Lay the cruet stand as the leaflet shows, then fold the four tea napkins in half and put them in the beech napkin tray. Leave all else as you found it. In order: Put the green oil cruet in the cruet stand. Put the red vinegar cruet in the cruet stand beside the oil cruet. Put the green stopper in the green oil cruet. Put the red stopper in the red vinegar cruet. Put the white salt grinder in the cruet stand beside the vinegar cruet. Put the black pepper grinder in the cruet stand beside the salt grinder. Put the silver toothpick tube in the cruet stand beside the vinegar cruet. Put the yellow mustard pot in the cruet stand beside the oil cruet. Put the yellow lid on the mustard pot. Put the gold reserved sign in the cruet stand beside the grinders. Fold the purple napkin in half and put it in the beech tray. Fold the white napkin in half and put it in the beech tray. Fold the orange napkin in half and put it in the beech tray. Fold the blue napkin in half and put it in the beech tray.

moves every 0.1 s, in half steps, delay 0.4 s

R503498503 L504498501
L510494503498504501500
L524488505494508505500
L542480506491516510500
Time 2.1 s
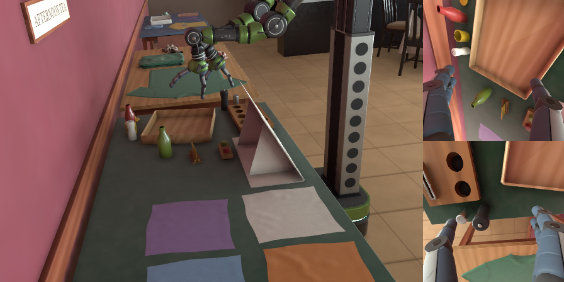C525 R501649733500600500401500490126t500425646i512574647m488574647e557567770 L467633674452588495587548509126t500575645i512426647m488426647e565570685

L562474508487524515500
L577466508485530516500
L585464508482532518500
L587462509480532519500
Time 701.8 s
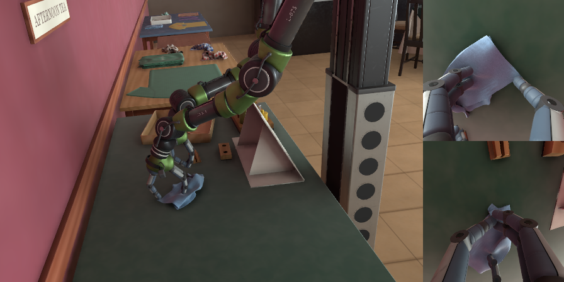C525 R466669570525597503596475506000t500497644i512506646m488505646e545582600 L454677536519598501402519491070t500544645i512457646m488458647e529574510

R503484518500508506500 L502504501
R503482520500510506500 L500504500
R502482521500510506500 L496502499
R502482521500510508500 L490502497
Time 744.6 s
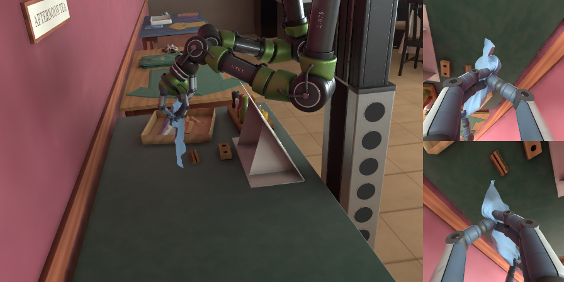C525 R467613589478597489592516463000t500494642i512505644m488506644e577580610 L461613547481596522406489468000t500498643i512486646m488482645e561583498

B500489500
B500480500
B500472500
B499464500
B499457500
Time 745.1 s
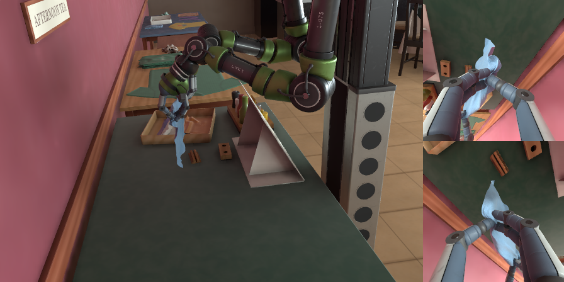C525 R467613590478597489592517463000t500494642i512505644m488506644e577580610 L461613547481596523406489468000t500498643i512486646m488482645e561583499

B499451500
B499446500
B499441501
B499437501
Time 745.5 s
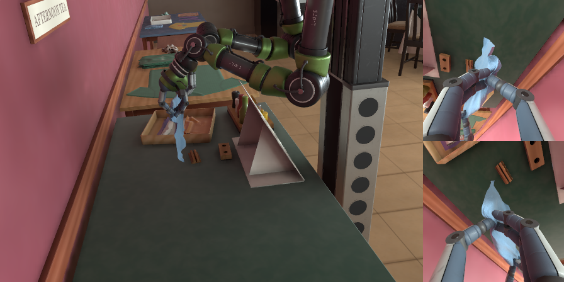C525 R466613602478597489592517463000t500494642i512505644m488506644e576580621 L460613559481596523406489468000t500498643i512486646m488482645e560583509

B499434500
B499432500
B499431500
B499431501
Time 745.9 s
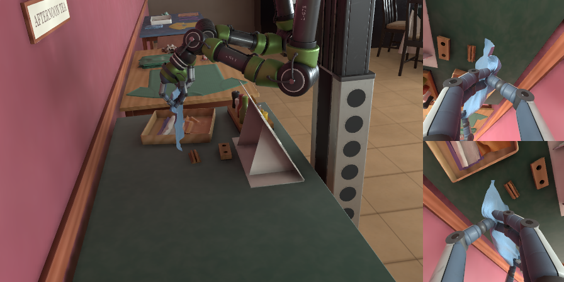C525 R464613625478597489592517464000t500494642i512505644m488506644e574580642 L458613582481596523406489468000t500498643i512486646m488482645e558583531

B499432500
B499434500
B499438500
B499442501
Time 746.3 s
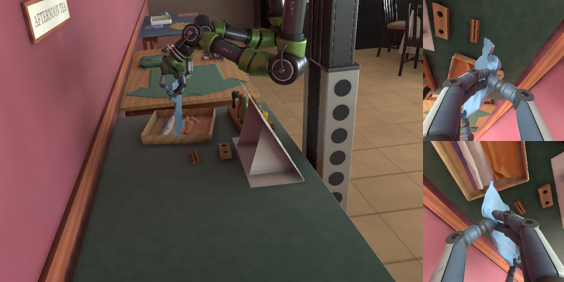C525 R461614656478597488592516464000t500494642i512505644m488506644e571580677 L455613613481596522406489468000t500498643i512486646m488482645e555583565

B499447500
B499453500
B499460500
B499468500
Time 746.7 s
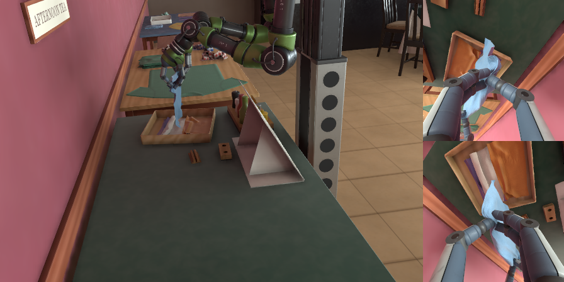C525 R459614679478597488592516464000t500494642i512505644m488506644e570580697 L454613637481596522406489468000t500498643i512486646m488482645e554583585

B500475500
B500483500
hold
hold
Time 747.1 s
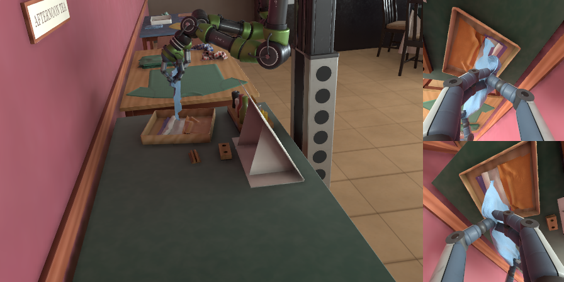C525 R458614698478597488592516464000t500494642i512505644m488506644e568580717 L452613655481596522406489468000t500498643i512486646m488482645e552583605

hold
hold
hold
hold
